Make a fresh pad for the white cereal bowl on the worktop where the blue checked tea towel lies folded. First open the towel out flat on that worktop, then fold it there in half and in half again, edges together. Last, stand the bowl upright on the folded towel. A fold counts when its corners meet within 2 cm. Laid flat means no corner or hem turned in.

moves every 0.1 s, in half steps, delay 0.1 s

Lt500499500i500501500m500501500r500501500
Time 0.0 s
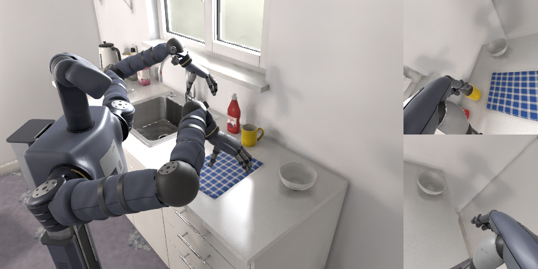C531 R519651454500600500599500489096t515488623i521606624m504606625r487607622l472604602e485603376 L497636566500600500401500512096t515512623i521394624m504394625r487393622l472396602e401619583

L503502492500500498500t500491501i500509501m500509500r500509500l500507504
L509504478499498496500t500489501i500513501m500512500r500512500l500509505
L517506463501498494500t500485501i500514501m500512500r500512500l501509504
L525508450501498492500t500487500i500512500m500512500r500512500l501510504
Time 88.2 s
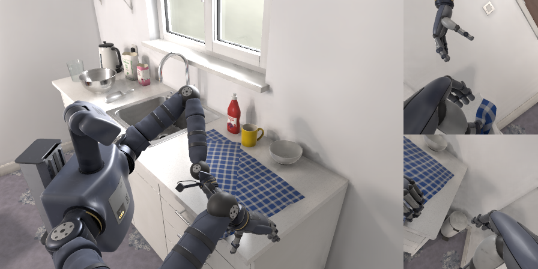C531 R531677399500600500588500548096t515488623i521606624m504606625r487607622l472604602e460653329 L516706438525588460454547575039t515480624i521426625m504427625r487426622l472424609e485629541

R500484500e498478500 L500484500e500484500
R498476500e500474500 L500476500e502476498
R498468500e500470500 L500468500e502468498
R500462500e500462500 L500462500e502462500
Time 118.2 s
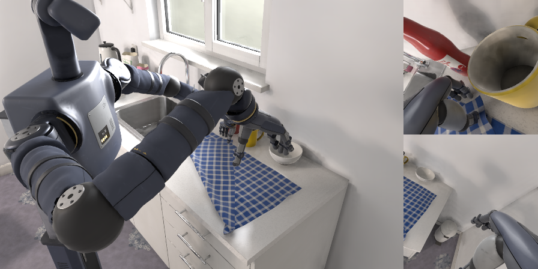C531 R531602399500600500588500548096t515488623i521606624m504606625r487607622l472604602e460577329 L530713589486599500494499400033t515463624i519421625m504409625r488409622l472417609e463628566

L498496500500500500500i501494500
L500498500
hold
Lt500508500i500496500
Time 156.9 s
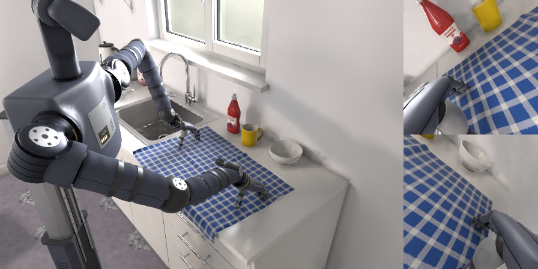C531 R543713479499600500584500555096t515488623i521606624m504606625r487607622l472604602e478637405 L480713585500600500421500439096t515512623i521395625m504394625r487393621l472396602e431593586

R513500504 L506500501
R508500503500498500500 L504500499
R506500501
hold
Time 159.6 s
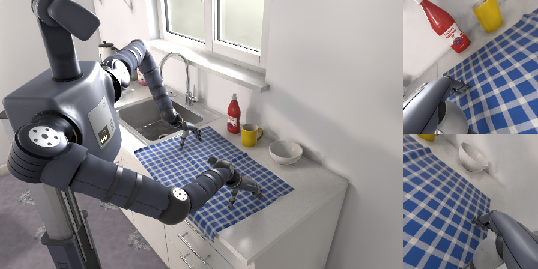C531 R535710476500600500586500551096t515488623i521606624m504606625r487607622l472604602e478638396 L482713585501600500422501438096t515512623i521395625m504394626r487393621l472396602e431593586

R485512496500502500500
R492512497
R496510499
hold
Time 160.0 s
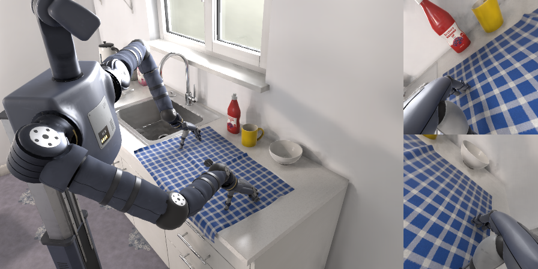C531 R532712475500600500587500550096t515488623i521606624m504606625r487607622l472604602e477639393 L481713585501600500422501437096t515512623i521395625m504394625r487393621l472396602e431593586

Lm499500499
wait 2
R500502500
R500504498 Lm500500501
hold
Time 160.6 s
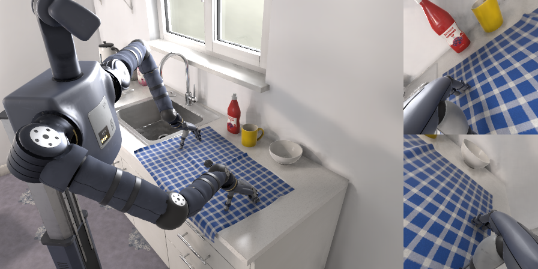C531 R532713475500600500587500550096t515488623i521606624m504606625r487607622l472604602e477640394 L482714585500600500422501437096t515512623i521395625m504394625r487393621l472396602e431594586

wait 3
R500502500 Lm501500500
R500504500
hold
hold
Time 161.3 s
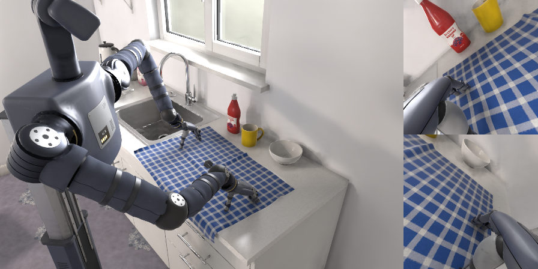C531 R532714475500600500587499550096t515488623i521606624m504606625r487607622l472604602e477640394 L481713585501600500422501437096t515512623i521395625m504394625r487393621l472396602e431593586

hold
hold
hold
hold
Lm499500500
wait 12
Lm501500500
hold
Rm500500501
hold
hold
hold
R500504500498502502500 Lm499500500
hold
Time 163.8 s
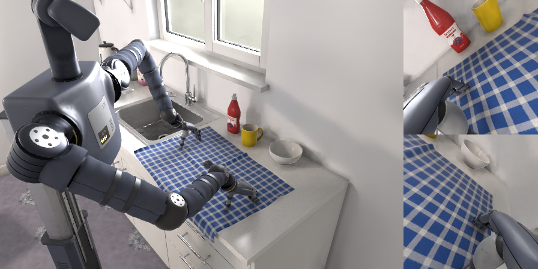C531 R532713475501600500587499550096t515488623i521606624m504606626r487607622l472604602e477640394 L481713585501600500422501437096t515512623i521395625m505393625r487393621l472396602e431593586

hold
R500506498 L502500500
Rm500501500
R500508498
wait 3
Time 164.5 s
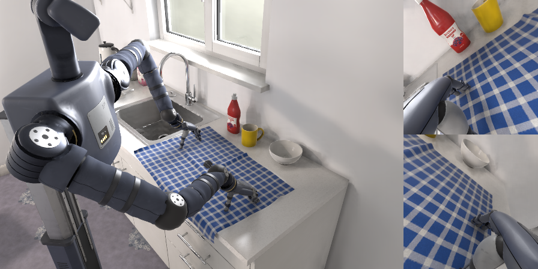C531 R532714475501600500587499549096t515488623i521606624m504607625r487607622l472604602e477640394 L481713585501600500422501437096t515512623i521395625m504393625r487393621l472396602e431594586

R500506498
Rm500499500
R504508499
R508508501498498502500
R512506502
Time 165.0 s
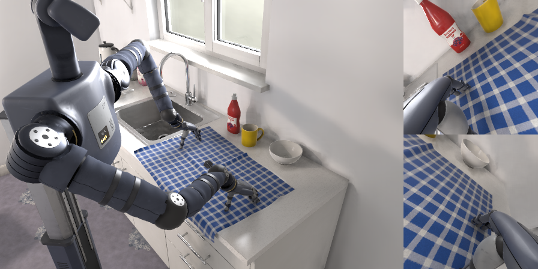C531 R532714476501600500587499549096t515488623i521606624m504606625r487607622l472604602e477640394 L481713585501600500422501437096t515512623i521395625m504393625r487393621l472396602e431594586

R517506504498498502500
R519506505
R519506505501496504500
R519506505
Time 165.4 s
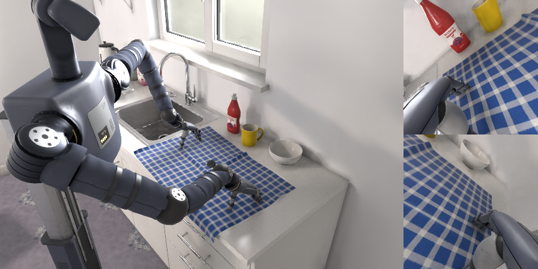C531 R536714477501600500586499551096t515487623i521606624m504606625r487607622l472604602e477639397 L481713585500600500422501437096t515512623i521395625m504393625r487393621l472396602e431594586

R519506505498498502500
R519506503498498502500
R519506503498496502500m500501501
R521508503
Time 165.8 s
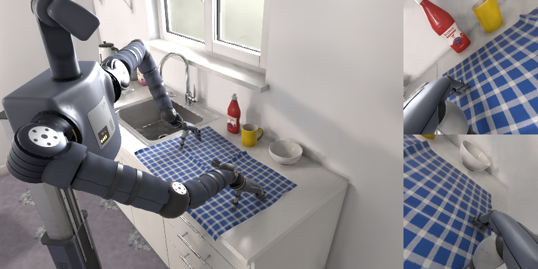C531 R540714478501600500585499553096t515487623i521606624m504606625r487607622l472604602e478637401 L481713585501600500422501437096t515512623i521395625m504393625r487393621l472396602e431594586

R521508503498498502500
R521508503498498502500
R519506503498498502500
R515506504
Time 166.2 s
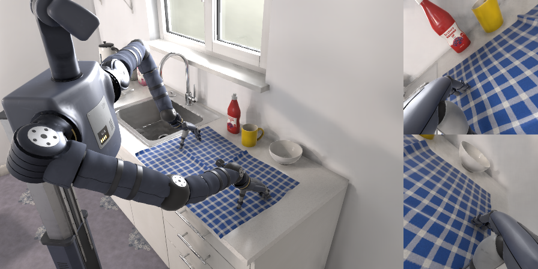C531 R544714479501600500584499555096t515487623i521606624m504606625r487607622l472604602e478636406 L481713585501600500422501437096t515512623i521395625m504393625r487393621l472396602e431594586

R512506502499498504500
R508506501
R504506499
hold
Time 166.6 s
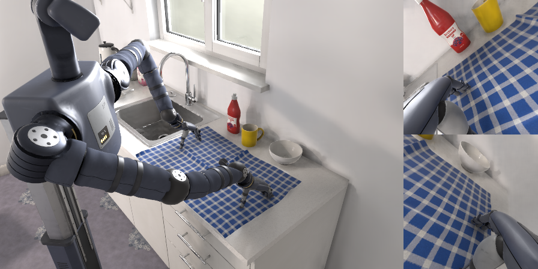C531 R547714480501600500583499556096t515487623i521606624m504606625r487607622l472604602e478635410 L481713585501600500422501437096t515512623i521395625m504393625r487393621l472396602e431594586

hold
hold
hold
hold
Rm499501500
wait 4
Rm500499500
hold
R500506498500502502500 L500502500500498500500
R501506496500504502500 L500502500500496500500
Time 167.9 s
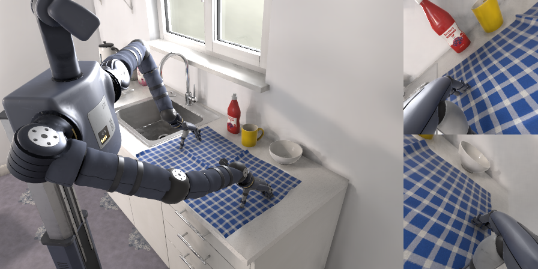C531 R547714480501600500583499556096t515487623i521606624m504607625r487607622l472604602e478635411 L481713585501600500422501437096t515512623i521395625m504393625r487393621l472396602e431594586

R501504494498508502500 L498500502500494502500
R503506492498510502500 L497502505500492502500
R503506492498508502500 L497502505500492500500m500501500
R501506492498508502500m499498501 L496502503500494500500
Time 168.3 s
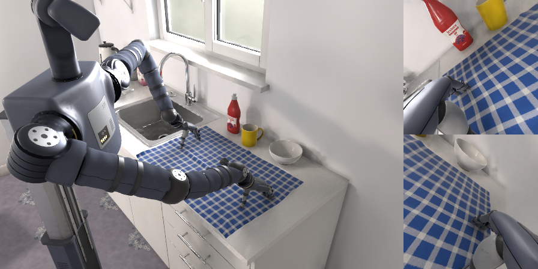C531 R547714480501600501586499552096t515487623i521606624m505607625r487607622l472604602e478635411 L481713586500600501425501433096t515512623i521395625m504393625r487393621l472396602e431594586

L498502502498496500500m500501500
R501504494498504502500
L500502500500498502500
hold
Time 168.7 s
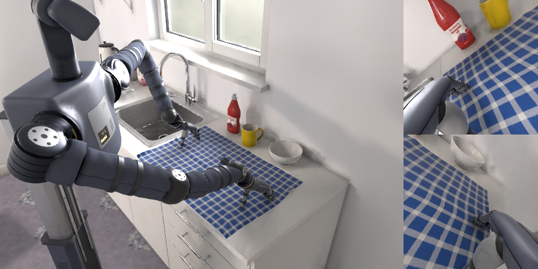C531 R547714479501600500587499549096t515487623i521606624m505607625r487607622l472604602e478635411 L481713586500600500427500432096t515512623i521395625m505393625r487393621l472396602e431594586

Lm499501501
R499506496m498497501
hold
hold
Lm499501500
Lm498502500
hold
hold
Lm499501501
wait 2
R499494494 L498492500
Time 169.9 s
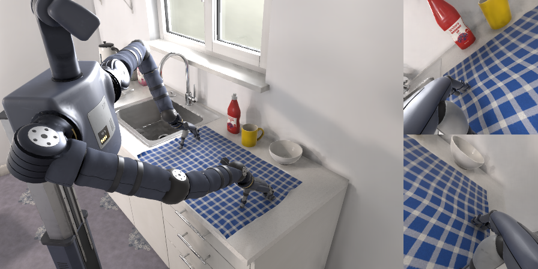C531 R547714479501600500587499549096t515487623i521606624m504607625r487607622l472604602e478635411 L481713586500600501427501431096t515512623i521395625m504394625r487393621l472396602e431594586

R497482494498500502500m498497501 L496482501500502502500
R493464491m500499500 L493466497502502502500
R488452486500496500500m501501500e515490447 L484456490503504504500m501499499
R482450476500494500500m501502499 L467452485505504503500
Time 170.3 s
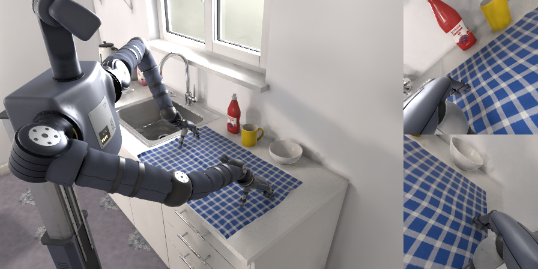C531 R547710478500600499587500549096t515487623i521606624m502604626r487607622l472604602e480633406 L480710586499600501427500432096t515512623i521395625m503395626r487393621l472396602e430590586

R477454469500494502500m501502499 L454456476507504505500
R475464465500494502500 L446462474507506505500
R472474464500494502500 L441470472505506505500
R472484462500494500500 L439482472505504505500
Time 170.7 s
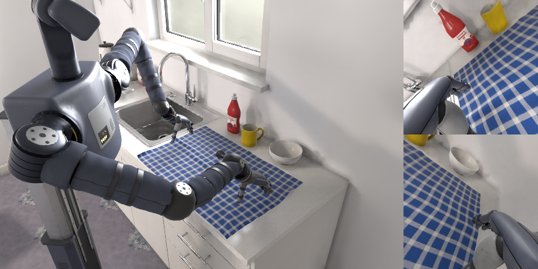C531 R542700472500600500585500553096t515488623i521606624m504606625r487607622l472604602e482631391 L470700581496600506424501435096t515512623i521395625m504394625r487393621l472396602e427580585

R470494458500494500500 L437492471505504505500
R467500456500492502500 L435500471505506503500
R465502457500492502500 L435504471505506503500
R465500457500494500500 L435504473503506504500
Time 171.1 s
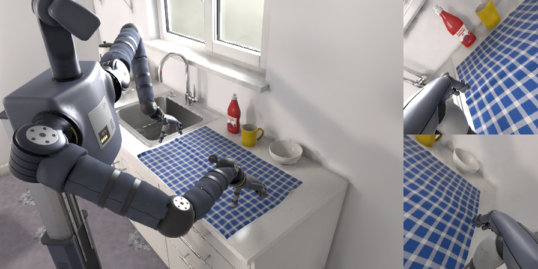C531 R536698463500600500582500557096t515488623i521606624m504606625r487607622l472604602e481630378 L457697575493599510422501438096t515512623i521395625m504394625r487393621l472396602e426577585

R465500457500494500500 L438504479503504504500
R470500460500494502500 L447504481505504503500
R477500467500494502500 L457504482503504504500
R484498476 L470502486
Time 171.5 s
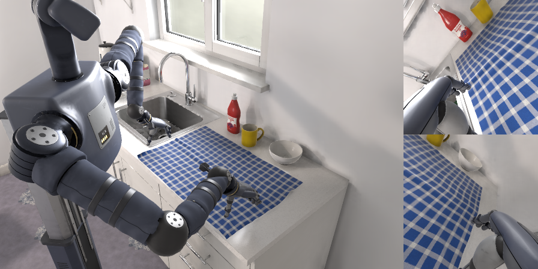C531 R528698453500600500579500561096t515488623i521606624m504606625r487607622l472604602e478630366 L443698570491599513419501441096t515512623i521395625m504394625r487393621l472396602e427580585

R489498483 L479500493500502502500
hold
hold
hold
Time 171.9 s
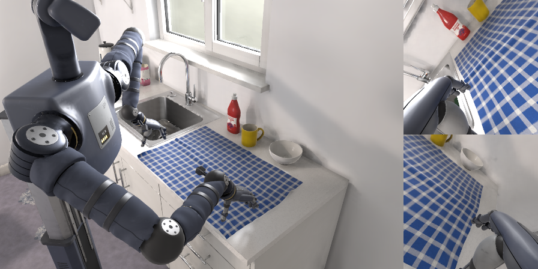C531 R526697449500600500578500562096t515488623i521606624m504606625r487607622l472604602e477629362 L438698568490599514418500442096t515512623i521395625m504394625r487393621l472396602e427581585

L500500500
hold
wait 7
L498504498502500500500
L495510497502500498500
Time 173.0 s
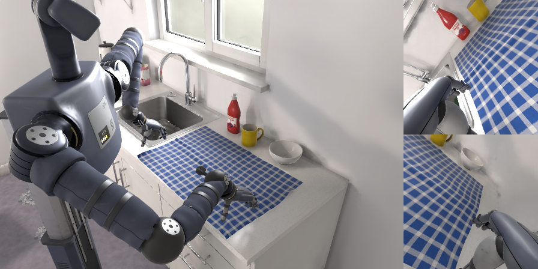C531 R526697450500600500578500562096t515488623i521606624m504606625r487607622l472604602e477629362 L438698568490599514418500442096t515512623i521395625m504394625r487393621l472396602e427581585

L493514497502498498500
L493518495502498498500
L493524495503500495500
L492528497503500495500
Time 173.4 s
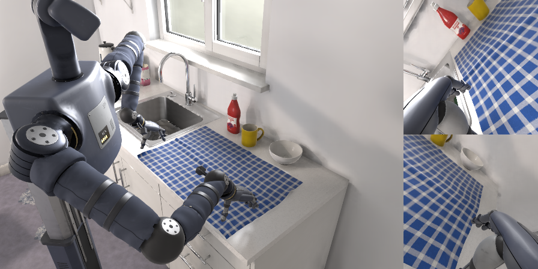C531 R526697450500600500578500562096t515488623i521606624m504606625r487607622l472604602e477629362 L437701567491598515419502442096t515512623i521395625m504394625r487393621l472396602e428586586

L488528500503500495500
L486526500503500495500
L486526504
L487524508
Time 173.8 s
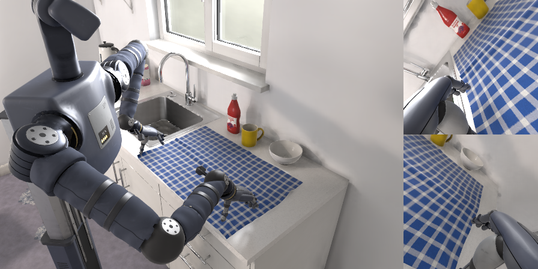C531 R526697450500600500578500562096t515488623i521606624m504606625r487607622l472604602e477629362 L435707567495598518419506442096t515512623i521395625m504394625r487393621l472396602e429595586

L486518512
L484514514
L486510516
L488506514
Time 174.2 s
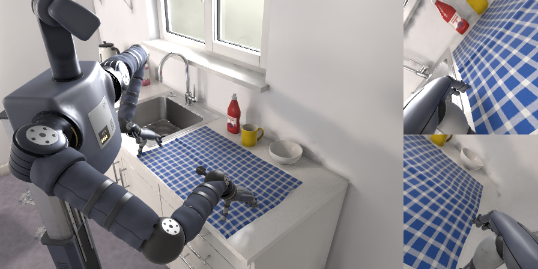C531 R526697450500600500578500562096t515488623i521606624m504606625r487607622l472604602e477629362 L432712570495598518419507442096t515512623i521395625m504394625r487393621l472396602e430599586

L492504511
L495502507
hold
L498500500
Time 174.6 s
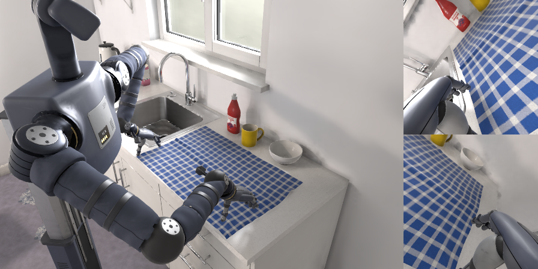C531 R526697450500600500578500562096t515488623i521606624m504606625r487607622l472604602e477629362 L430713572495598518419507442096t515512623i521395625m504394625r487393621l472396602e430599586

hold
hold
L500500500
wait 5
L500494500
L502490500498498500500
L502484500498496502500
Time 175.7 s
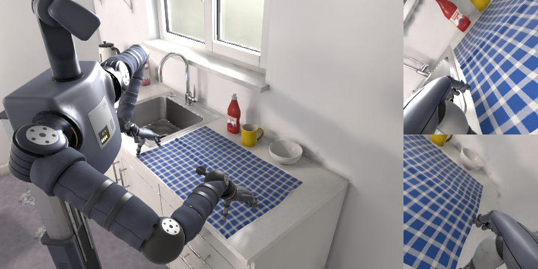C531 R526697450500600500578500562096t515488623i521606624m504606625r487607622l472604602e477629362 L430712572495598518419506442096t515512623i521395625m504394625r487393621l472396602e430599586

L502478500499496504500
L502478498497496505500
L502480498496496503500
L502486498498498502500
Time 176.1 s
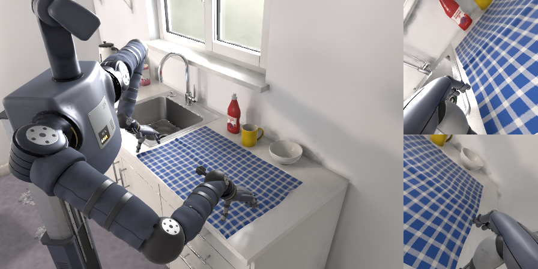C531 R526697450500600500578500562096t515488623i521606624m504606625r487607622l472604602e477629362 L430708572492598515421503439096t515512623i521395625m504394625r487393621l472396602e429593586

L502492498
L500496500
L500498500500498500500
hold
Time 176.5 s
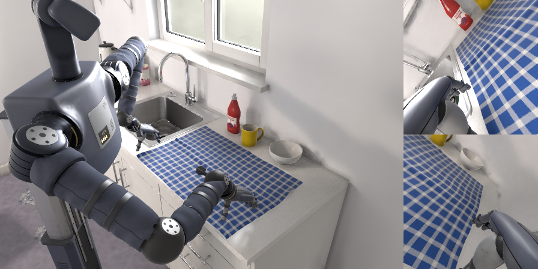C531 R526697450500600500578500562096t515488623i521606624m504606625r487607622l472604602e477629362 L430706572491598515421502439096t515512623i521395625m504394625r487393621l472396602e429590586

hold
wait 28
R497504496t500508501i500492501m500491500r500492500l500494503 L495500497498502500500t500486502i500509501m500509501r500509500l501506503
R493510493498500498500t500512501i500488501m500487500r500488500l500491505 L493498493498504498500t500483502i500512501m500513501r500512500l501509504
R488516490t500513501i500487500m500487500r500488500 L488500488495504497500t500484501i500512500m500512500r500512500
